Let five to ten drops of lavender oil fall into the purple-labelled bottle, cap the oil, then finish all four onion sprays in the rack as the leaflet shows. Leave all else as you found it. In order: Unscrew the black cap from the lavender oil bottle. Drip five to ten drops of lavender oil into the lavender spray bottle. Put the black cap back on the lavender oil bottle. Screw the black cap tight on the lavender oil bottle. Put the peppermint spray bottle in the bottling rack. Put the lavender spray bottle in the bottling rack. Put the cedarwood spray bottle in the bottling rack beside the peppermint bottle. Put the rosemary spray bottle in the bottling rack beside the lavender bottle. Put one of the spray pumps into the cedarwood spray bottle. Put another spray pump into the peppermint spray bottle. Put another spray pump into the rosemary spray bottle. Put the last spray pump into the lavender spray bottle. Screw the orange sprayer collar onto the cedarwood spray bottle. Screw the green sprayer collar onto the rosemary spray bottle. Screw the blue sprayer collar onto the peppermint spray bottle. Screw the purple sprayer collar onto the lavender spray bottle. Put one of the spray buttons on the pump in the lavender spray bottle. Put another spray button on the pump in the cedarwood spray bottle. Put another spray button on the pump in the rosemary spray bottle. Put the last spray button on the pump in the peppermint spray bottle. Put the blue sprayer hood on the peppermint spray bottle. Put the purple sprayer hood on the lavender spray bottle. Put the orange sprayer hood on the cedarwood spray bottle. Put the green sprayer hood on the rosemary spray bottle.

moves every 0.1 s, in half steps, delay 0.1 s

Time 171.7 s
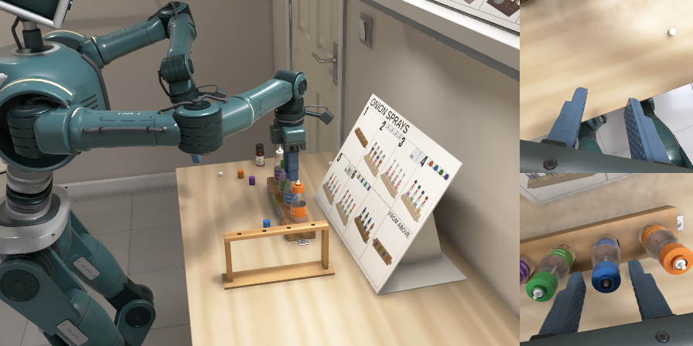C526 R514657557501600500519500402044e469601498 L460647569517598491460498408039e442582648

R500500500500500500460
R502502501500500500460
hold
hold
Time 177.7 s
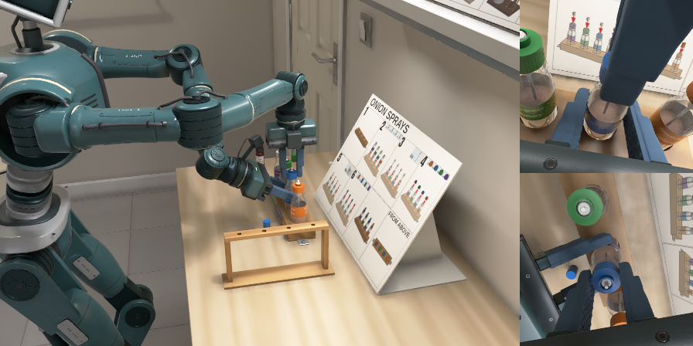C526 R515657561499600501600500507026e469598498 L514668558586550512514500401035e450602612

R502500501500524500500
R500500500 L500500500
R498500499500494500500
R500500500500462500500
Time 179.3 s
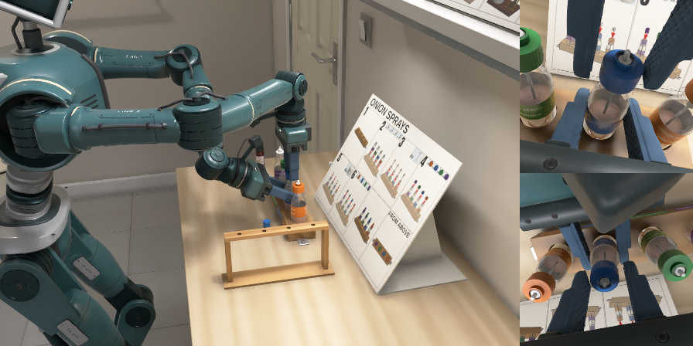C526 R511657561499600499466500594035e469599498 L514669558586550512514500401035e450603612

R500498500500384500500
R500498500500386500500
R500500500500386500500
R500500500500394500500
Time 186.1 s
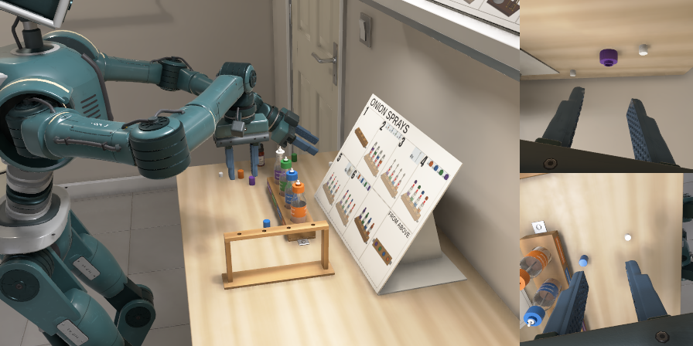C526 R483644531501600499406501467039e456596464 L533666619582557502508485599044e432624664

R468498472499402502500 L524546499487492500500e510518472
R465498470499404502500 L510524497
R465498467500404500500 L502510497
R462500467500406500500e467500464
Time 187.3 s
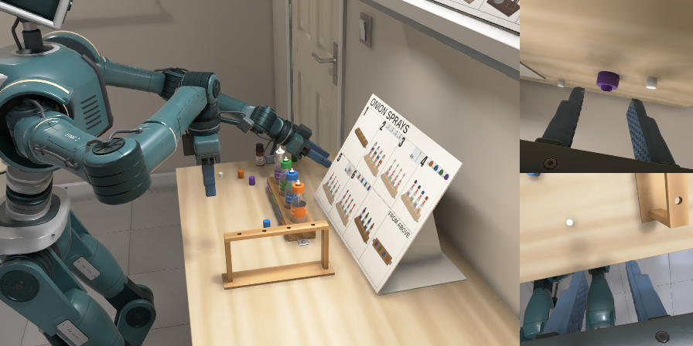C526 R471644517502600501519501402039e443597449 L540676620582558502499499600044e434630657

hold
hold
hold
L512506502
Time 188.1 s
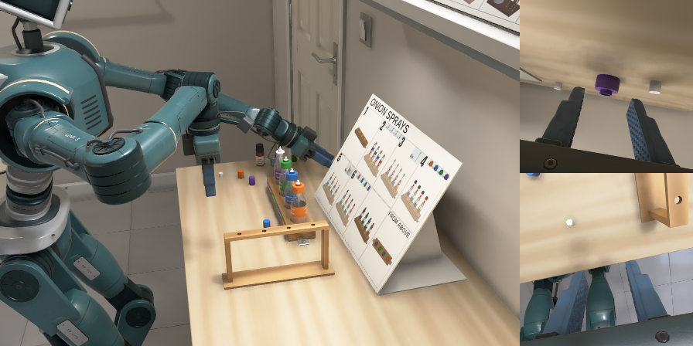C526 R471644517502600501519501402039e443597449 L544678620582558502499499600044e436630653

L527518501
L518512499
L510506500
hold
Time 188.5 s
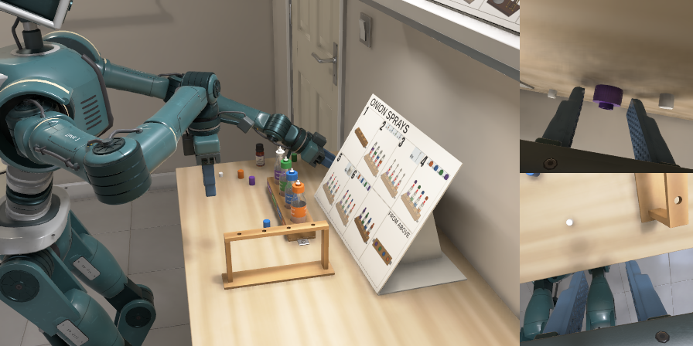C526 R471644517502600501519501402039e443597449 L550682620582558502499499600044e440631645

hold
L500500500500500500460
L500500500500500500460
L500500500500500500462
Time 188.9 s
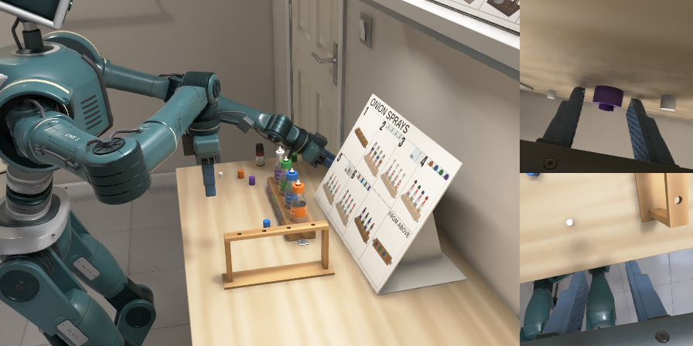C526 R471644517502600501519501402039e443597449 L550682620582558502499499600039e440631645

hold
L500500500
hold
hold
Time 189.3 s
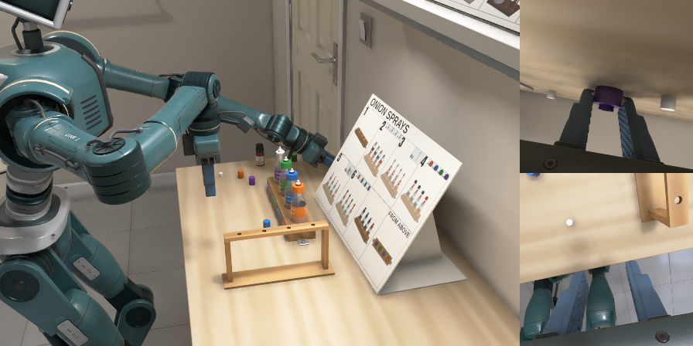C526 R471644517502600501519501402039e443597449 L550682620582558502499499600026e440631645

hold
hold
hold
L498480499
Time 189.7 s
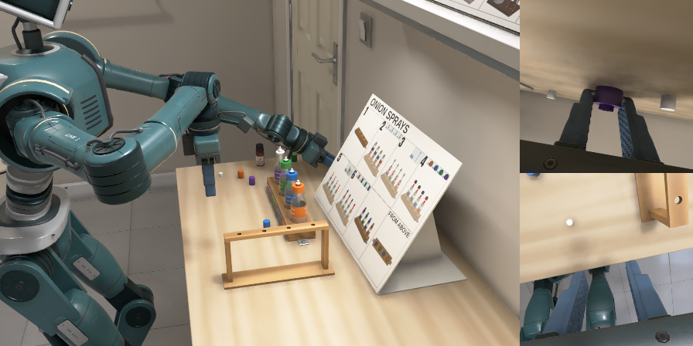C526 R471644517502600501519501402039e443597449 L550682620582558502499499600026e440631645

L497458498500498500500
L490428497500494500500
L479412488500492500500e500460536
L460408476500488500500e497464536
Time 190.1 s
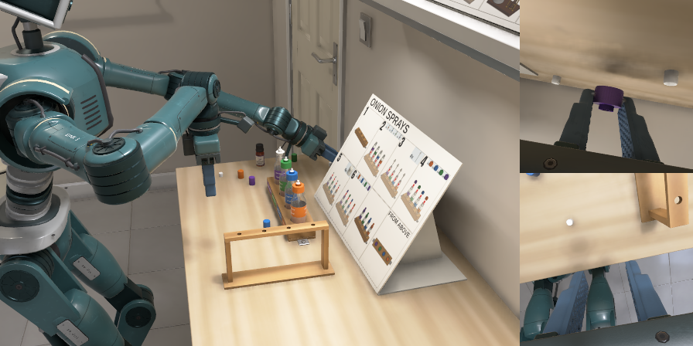C526 R471644517502600501519501402039e443597449 L549674619582558503497499600026e439628648

L443416462500484500500e497472526
L432432454500482500500
L427442447499482502500
L421450445500482503500
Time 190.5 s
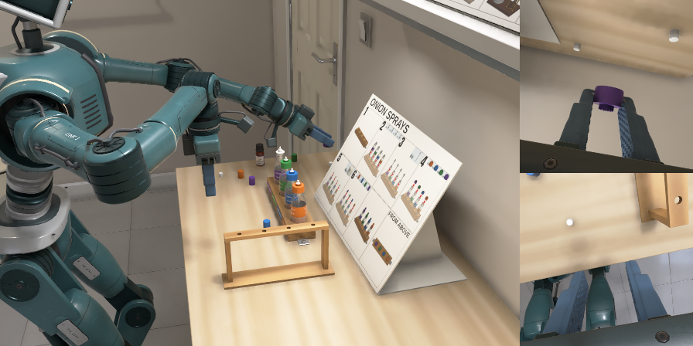C526 R471644517502600501519501402039e443597449 L539657612581557511487499599026e439622654

L417454444502484501500
L415456443500484500500e514476486
L417460444500484500500e519462479
L423474449500486500500e521458473
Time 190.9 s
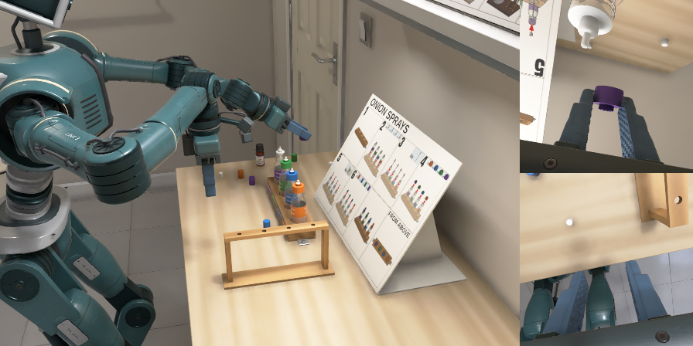C526 R471644517502600501519501402039e443597449 L522647601579558521475499597026e440619653

L434494458502490501500e518460474
L459518475502494501500e513468480
L480530489e506490489
L494524498e501506496
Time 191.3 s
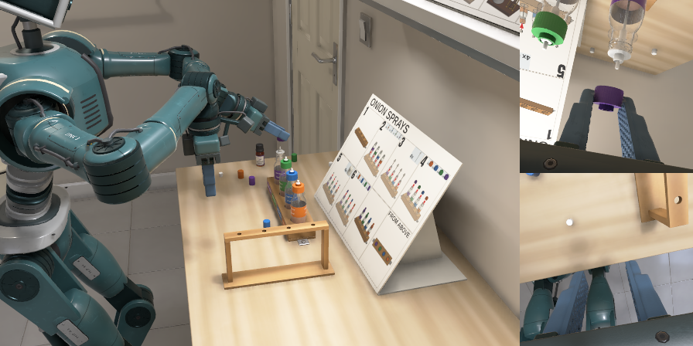C526 R471644517502600501519501402039e443597449 L508645592578557527468498595026e444611649

L498512499e499506502
hold
hold
L502500501500498500500
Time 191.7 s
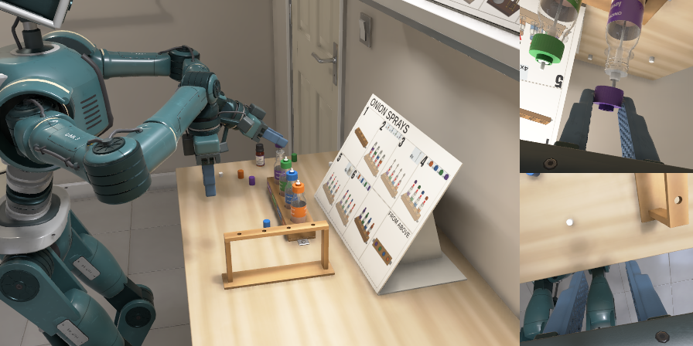C526 R471644517502600501519501402039e443597449 L508648591577557527468498595026e444612649

hold
hold
hold
hold
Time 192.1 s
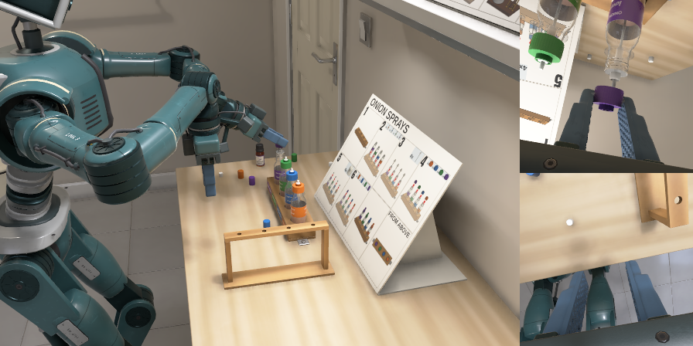C526 R471644517502600501519501402039e443597449 L508648592577557528467498594026e444612648

L499506502
L499510502
L499512502
L500510503
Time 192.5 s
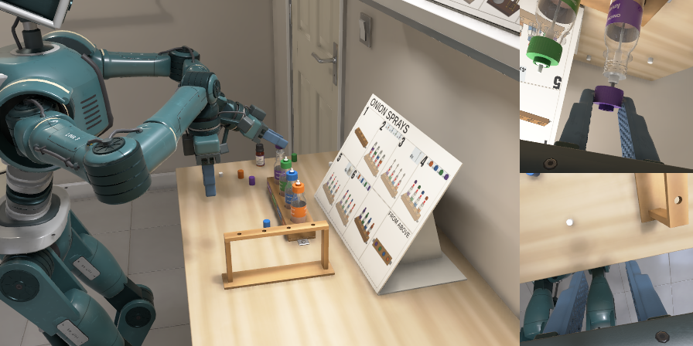C526 R471644517502600501519501402039e443597449 L508649592577557528467498594026e444612648

L500510503
L499512502
L500512500e501494498
L500510500e502486501
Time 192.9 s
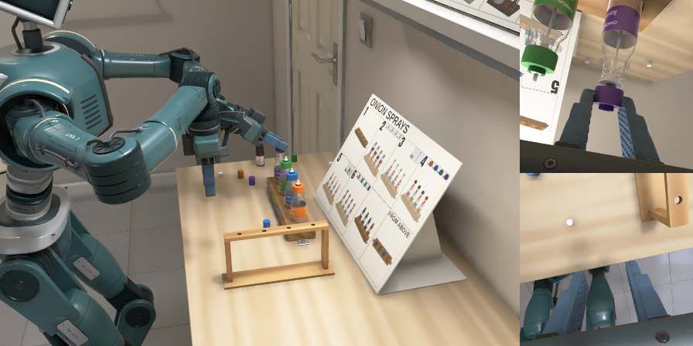C526 R471644517502600501519501402039e443597449 L508651592577557528467498594026e443614649

L500510500e503484500
L498512499e502492497
L501512498
L500512500
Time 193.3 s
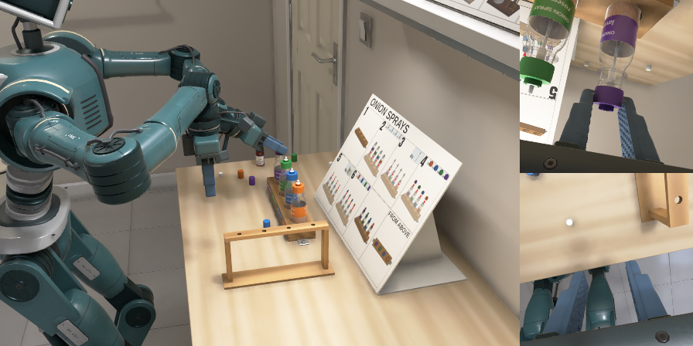C526 R471644517502600501519501402039e443597449 L508654592577557528467498594026e444611648

L499512502
L500500500
hold
hold
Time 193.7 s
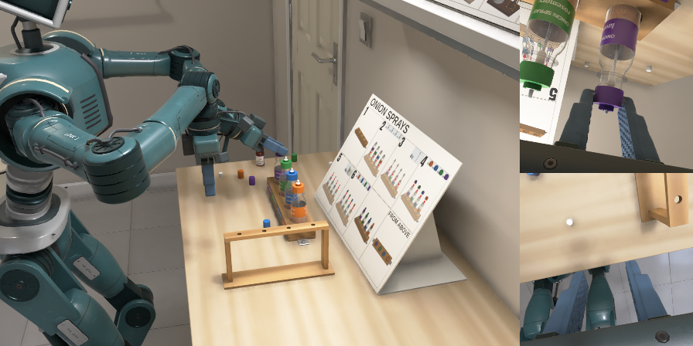C526 R470644517502600501519501402039e443597449 L508654592577557528467498594026e444611648

hold
hold
hold
hold
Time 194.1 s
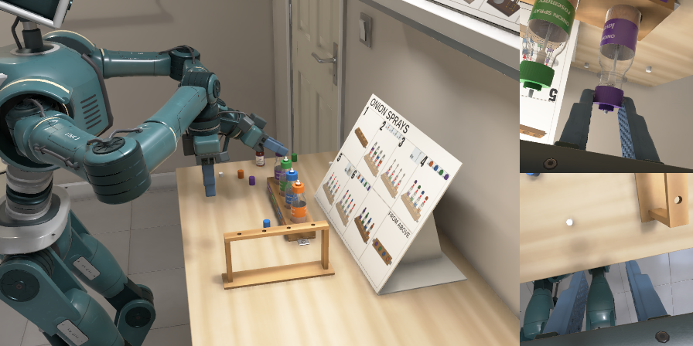C526 R471644517502600501519501402039e443597449 L508654592577557528467498594026e444611648

L500500500500500500514
L500500500500500500513
hold
hold
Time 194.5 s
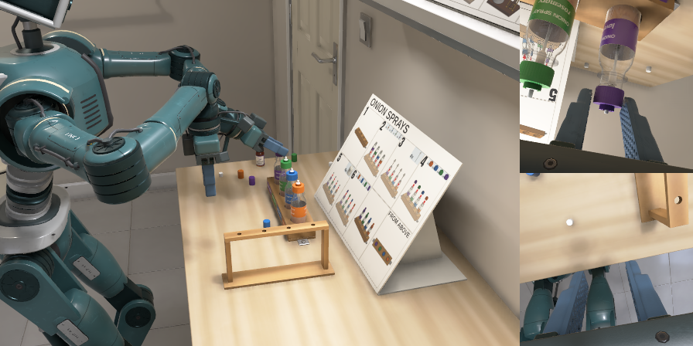C526 R471644517502600501519501402039e443597449 L508654592577558528467498594035e444611648

hold
L500498500497500507500
L499500502493500518500
L499500502488500534500
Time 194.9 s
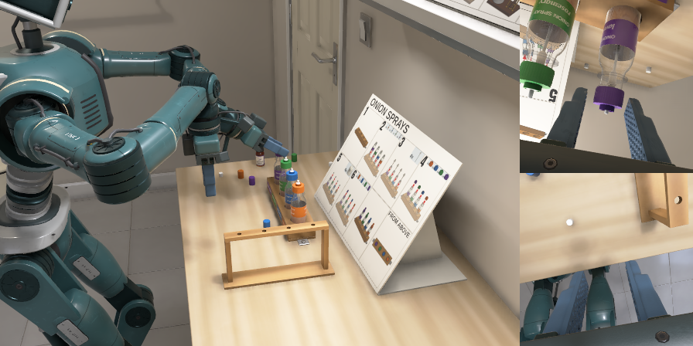C526 R471644517502600501519501402039e443597449 L508654592576559527467499594039e444611648

L497502500484500552500
L497502498481500562500
L494504495479500565500
L493506497478500567500
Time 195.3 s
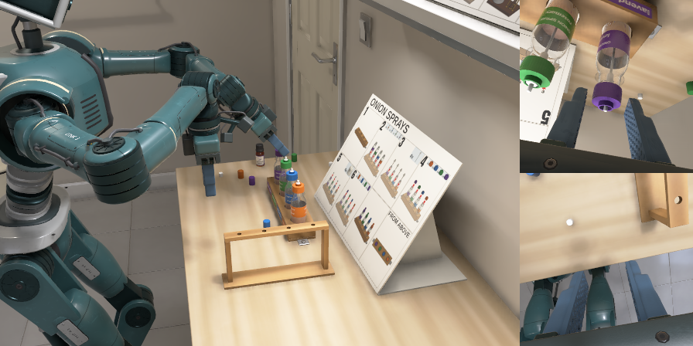C526 R471644517502600501519501402039e443597449 L508654592552583520468498595039e444609648

L493508497477502564500
L494508498480502553500
L496506499487500538500
L498502499493500522500
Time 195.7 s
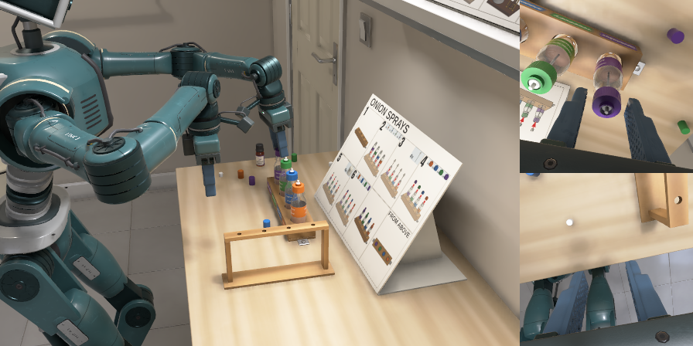C526 R471644517502600501519501402039e443597449 L507655592511599505469498595039e447609640

L500500500498500509461
hold
hold
hold
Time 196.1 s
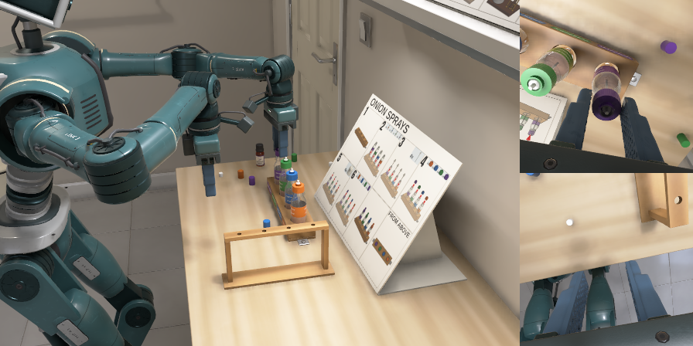C526 R471644517502600501519501402039e443597449 L507655592501600502469498595026e448608636

hold
hold
hold
hold
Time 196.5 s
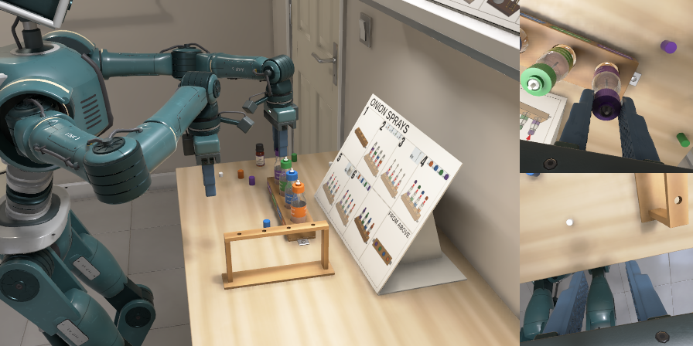C526 R471644517502600501519501402039e443597449 L507655592501600502469498595026e448608636

R506504518499502494510
R514510540499502489500
R523518567498504480500
R529522585498506473500
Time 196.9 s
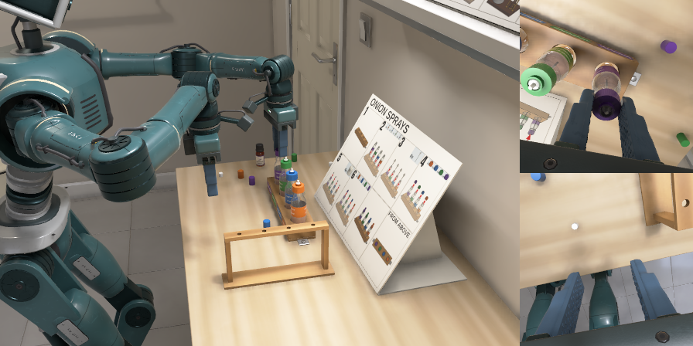C526 R472645521506600501518500402049e446597451 L507655592501600502469498595026e448608636

R534526599499508466500
R539526602498508460500
R542524605499510456500
R541520602501510454500
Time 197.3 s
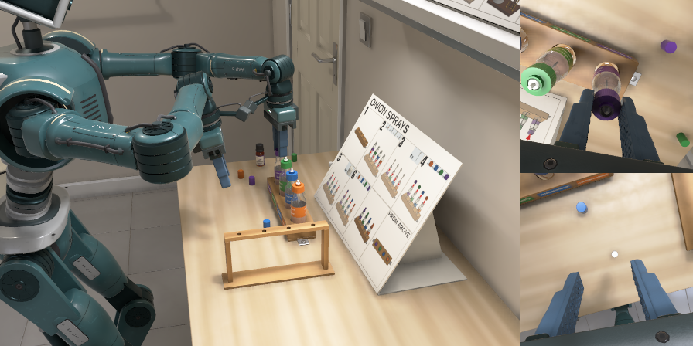C526 R479649540528596498512494401049e459598468 L507655592501600502469498595026e448608636

R540520601502510453500
R538520600503508451500
R540520601503508451500
R541520602503508454500
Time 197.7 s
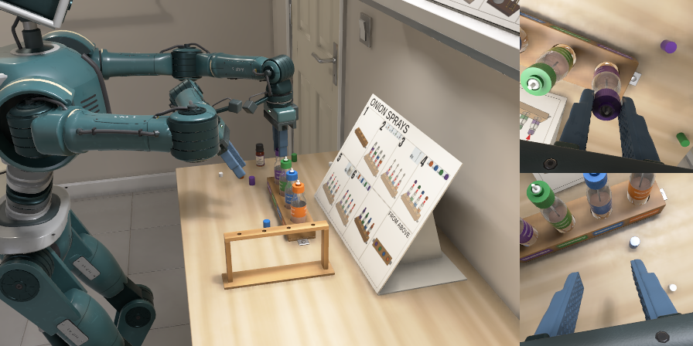C526 R486653561557582496503493400049e468601492 L507655592501600502469498595026e448608636

R541520602504508457500e501502626
R541522596504506457500e490484631
R541522574503504464500e485484606
R544524548504502473500e486500568
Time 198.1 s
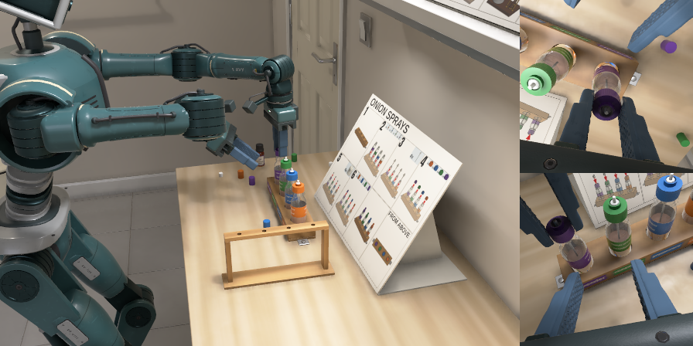C526 R494658582580560493495495400049e468602519 L507655592501600502469498595026e448608636

R545530523502502481500
R545532511502500488500
R542532502
R538534500
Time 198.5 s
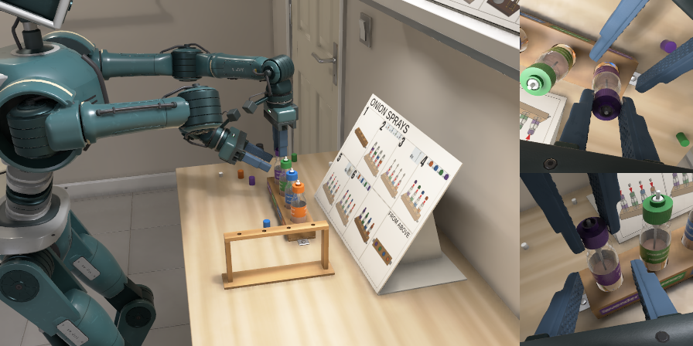C526 R503663589588548493493498400049e466604529 L507655592501600503469498595026e448608636

R534532499500500500500
R530526498
R517516498
R507506498500500500460
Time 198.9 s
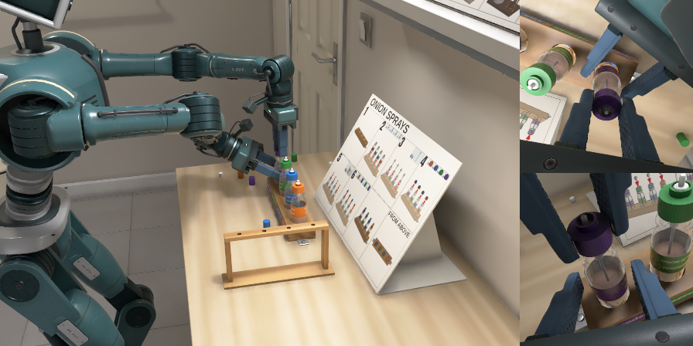C526 R510670589588547493493498400049e466608530 L507655592501600502469498595026e448608636

R500500500500500500460
R500500500500500500460
R500500500500500500464
hold
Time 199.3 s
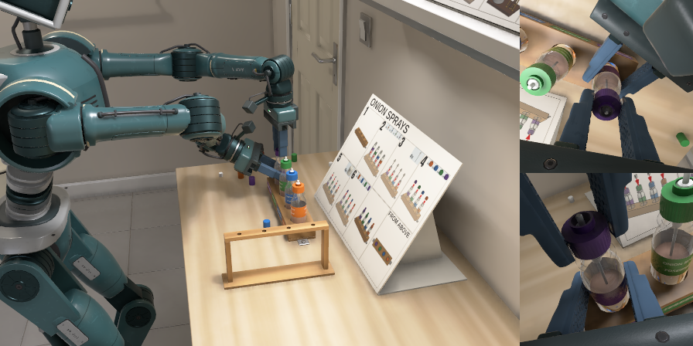C526 R511670589588547493493498400035e466608530 L507655592501600503469498595026e448608636

hold
hold
L500500500500540500500
L500500500500580500500
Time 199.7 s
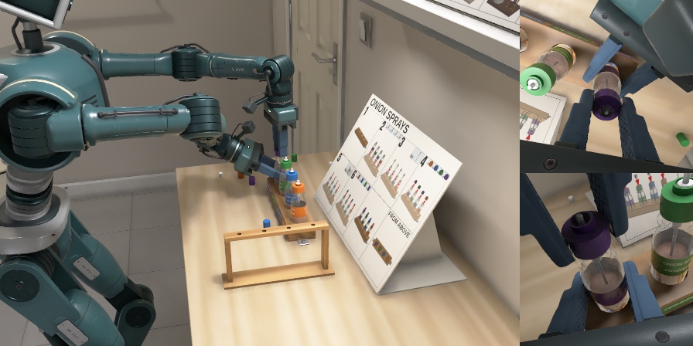C526 R511670589588547493493498400034e466608530 L507655592501600503469498595026e448608636

L500500500500606500500
L501500498500618500500
L501500498500624500500
L501498498500624500500
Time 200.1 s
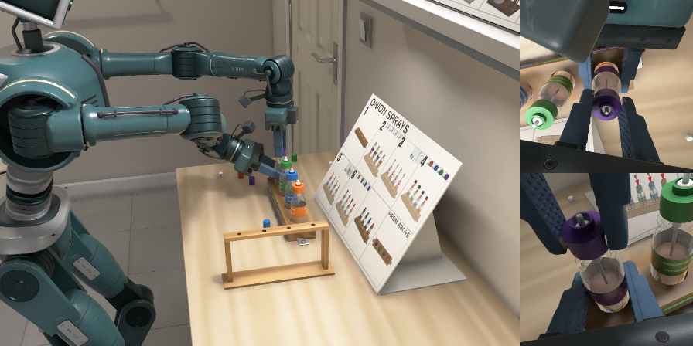C526 R511670589588547493493498400034e466608530 L507655592502600502537498593026e448607636

L500498500500624500500
L500498500499624502500
L500498497499624502500
L500498497498624499500
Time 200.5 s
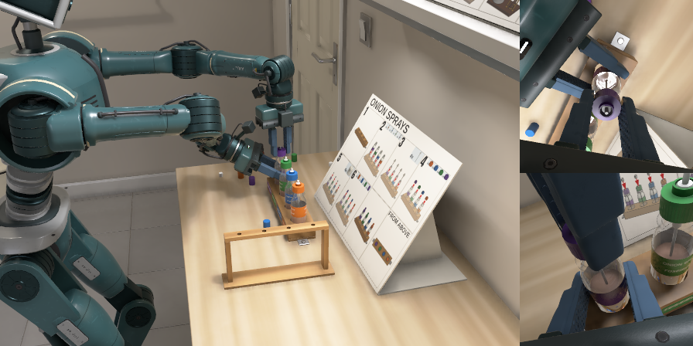C526 R511670589588547493493498400034e466608530 L508655592502600499596498529026e448606636

L500498497498624499500
R499500502 L500498500499624502500
L501498498499626502500
L500500497500626500500
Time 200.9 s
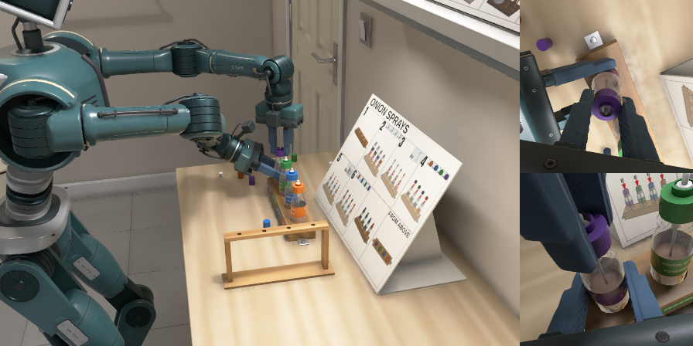C526 R511670589588547493493498400034e466608530 L509655591501600498583498444026e448605637

L498500499500624500500
L498500499499622502500
L500498497499614502500
L500498497500598500515
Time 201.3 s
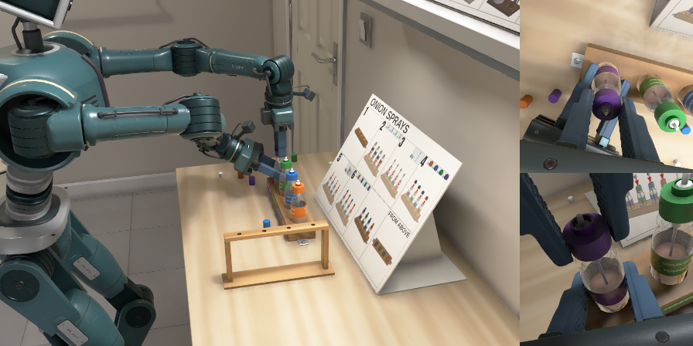C526 R511670589588547493493498400034e466608530 L508655590499600498509499400026e448605637

L500498497498562499509
hold
hold
L502500501502494501500
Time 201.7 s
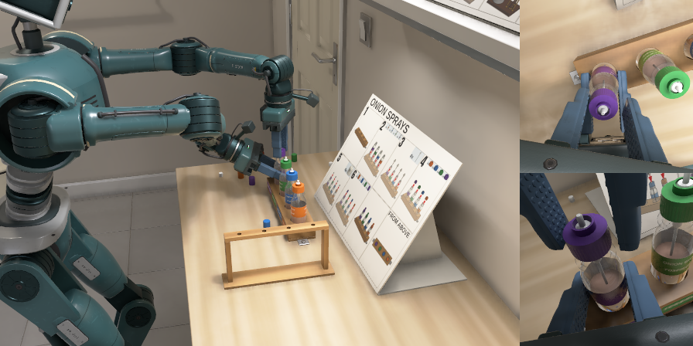C526 R511670589588547493493498400034e466608530 L508655590498600499462498407035e448604637

L502500501502462501500
L500500500500428500500
L499502502498402499500
L499500502500390500500
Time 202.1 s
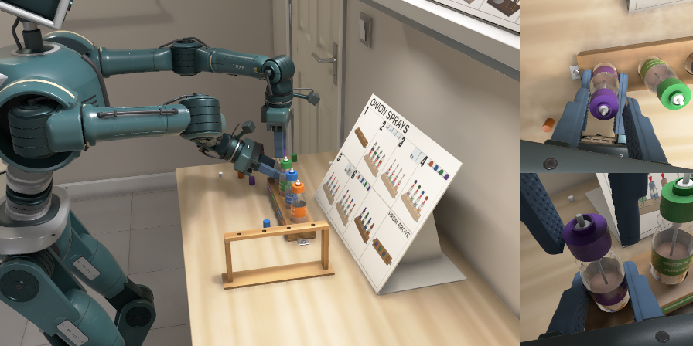C526 R511670589588547493493498400034e466608530 L508655590498600499487498401035e448604636

L500500500500384500500
L501498498500382500500
L500500500500384500500
L500500500500384500500
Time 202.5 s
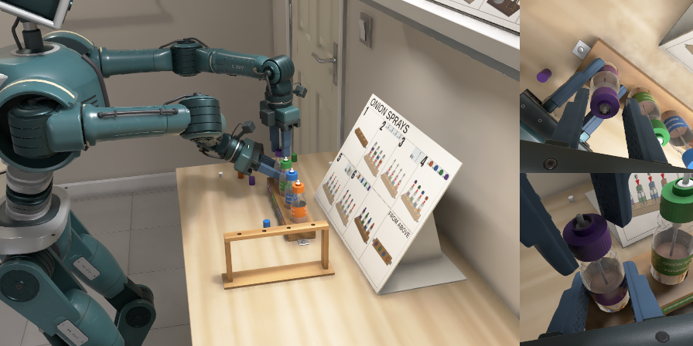C526 R511670589588547493493498400034e466608530 L509655590500600498563498423035e448605637

L500500500498384499500
L500500500498384499500
L500500500500384500500e498512499
L500500500500384500500
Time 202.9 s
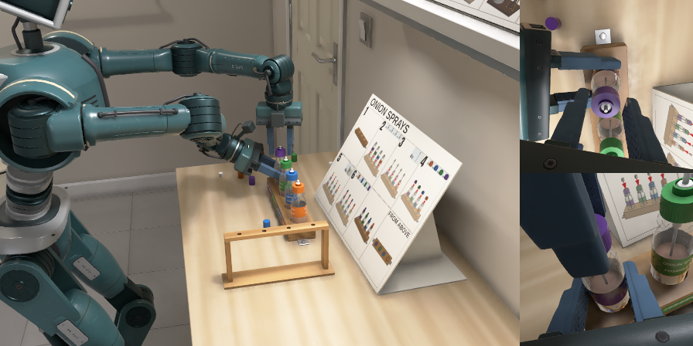C526 R511670589588547493493498400034e466608530 L509655591502600498600498495035e448605637

L500502500500384500500
L500500503500382500500
L500500500500384500500
L500500500500384500500
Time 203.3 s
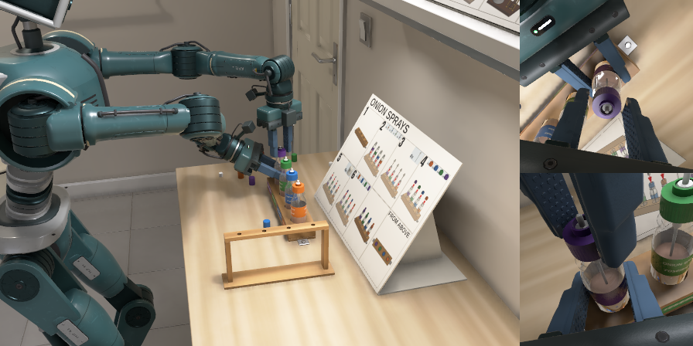C526 R511670589588547493493498400034e466608530 L508655592503600500570498571035e448607636

L500502500500384500500
L500500500500384500500
L500500500500384500500
L500500500500384500500
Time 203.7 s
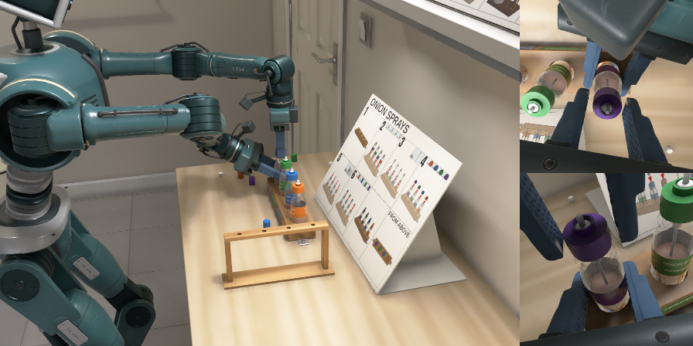C526 R511670589588547493493498400034e466608530 L507655592501600502484498599035e448608636

L500500500500384500500
L500500500500386500500
L498500499500392500500
L500500497500406500465
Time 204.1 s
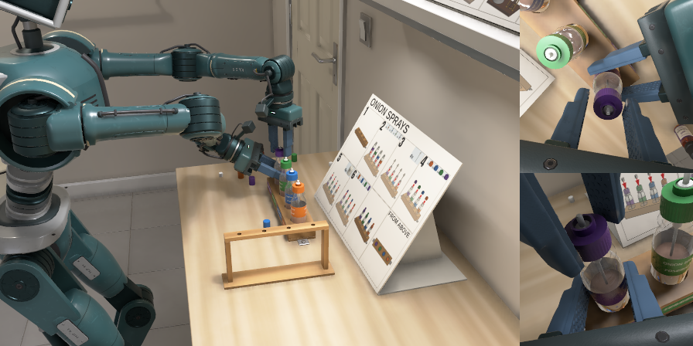C526 R511670589588547493493498400034e466608530 L507655591500600502423498564035e448609636

L501500498500444500500
L500500500500478500500
hold
L500500500500506500500
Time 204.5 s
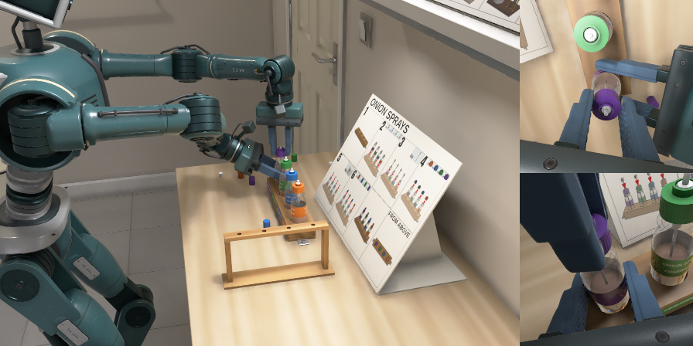C526 R511670589588547493493498400034e466608530 L507655591498600502403498524026e448609636

L500500500500538500500
L500500500500572500500
L500500500500596500500
L500500500498608499500
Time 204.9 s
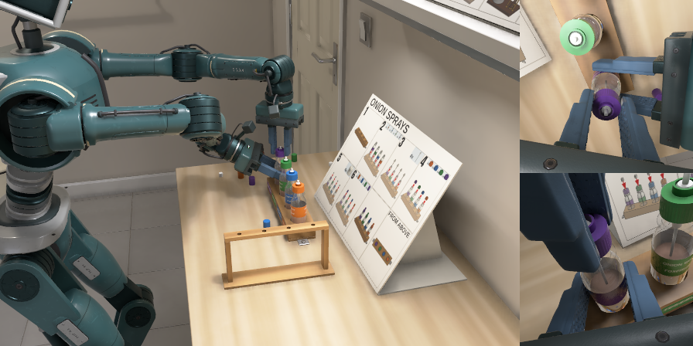C526 R511670589588547493493498400034e466608530 L506655591499600503412498548026e448609636

L501500498498612499500
L501500498500614500500
L501500498500614500500
L501500498498614499500
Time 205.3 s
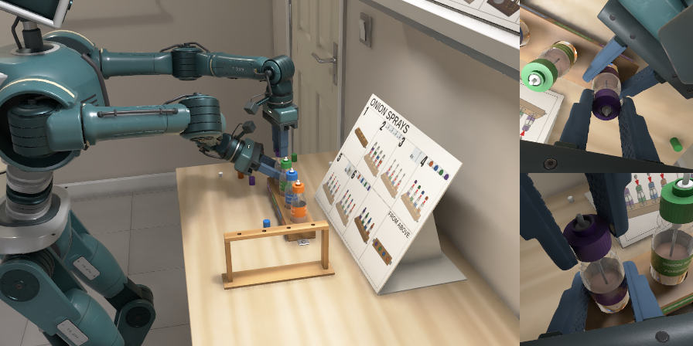C526 R511670589588547493493498400034e466608530 L507655592501600503472498596026e448607636

L502498501498614499500
L503498500498614499500
L501500498498614499500
L501500498498614499500
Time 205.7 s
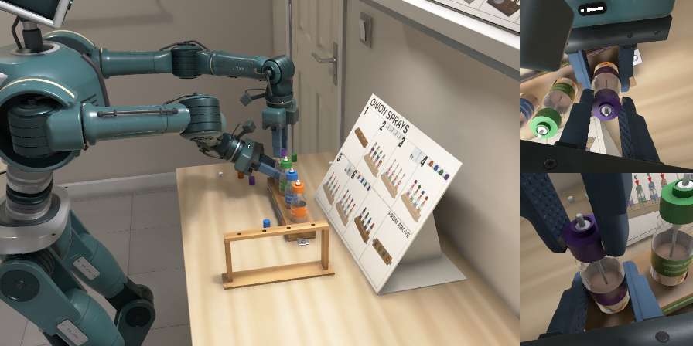C526 R511670589588547493493498400034e466608530 L508655592502600501551498586026e448606636

L501498498500614500500
L501498498500614500500
L500498497498614499500
L498498499497614500500
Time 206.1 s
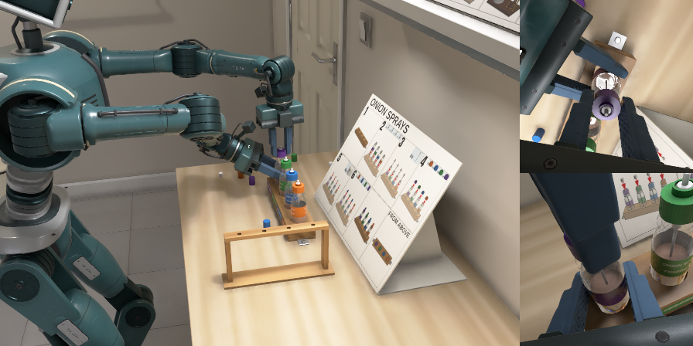C526 R511670589588547493493498400034e466608530 L509655592502600500598498521026e448605636

L500498500499616502500
L501498498500614500500
L500498497500614500500
L500498497500614500500
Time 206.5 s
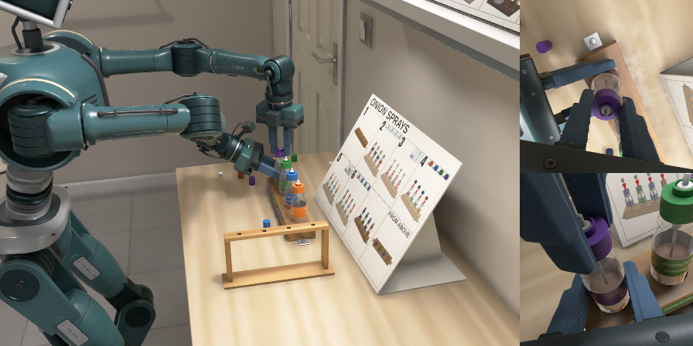C526 R511670589588547493493498400034e466608530 L509655591501600498582498443026e448605637

L500498497499614502500
L500498500499612502500
L500498500500606500500
L500498500500592500500
